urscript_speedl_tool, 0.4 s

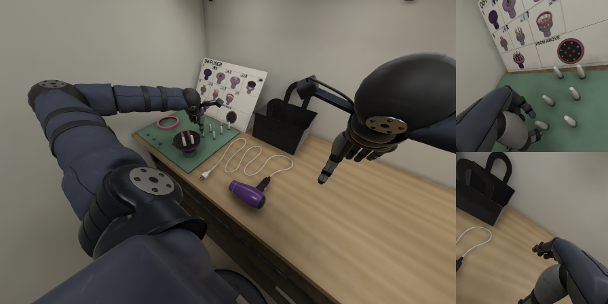R 242 261 227, 0 100 0, 76 0 65, 96, tips 15 -12 123, 21 106 124, 4 106 125, -13 107 122, -28 104 102. L -126 433 606, 0 100 0, 10 0 -100, 8, tips 15 -30 124, 15 -63 125, 7 -44 74, -10 -40 66, -21 -39 60. Base. Head 49 44. Camera 496, 0 70 71, 100 0 0

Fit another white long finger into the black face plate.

speedl(in_tool([0.000, 0.000, 0.000, 0.00, 0.00, 0.00]), a=5) # right
rq_move(0) # right
set_thumb([0.000, 0.000, 0.000]) # right
set_index([0.000, 0.000, 0.000]) # right
set_middle([0.000, 0.000, 0.000]) # right
set_ring([0.000, 0.000, 0.000]) # right
set_little([0.000, 0.000, 0.000]) # right
speedl(in_tool([-0.002, -0.001, 0.024, 0.00, 0.00, 0.00]), a=5) # left
rq_move(232) # left
set_thumb([0.000, 0.000, 0.000]) # left
set_index([0.000, 0.000, 0.000]) # left
set_middle([0.000, 0.000, 0.000]) # left
set_ring([0.000, 0.000, 0.000]) # left
set_little([0.000, 0.000, 0.000]) # left
set_base([0.000, 0.000, 0.000])
set_head([0.00, 0.00])
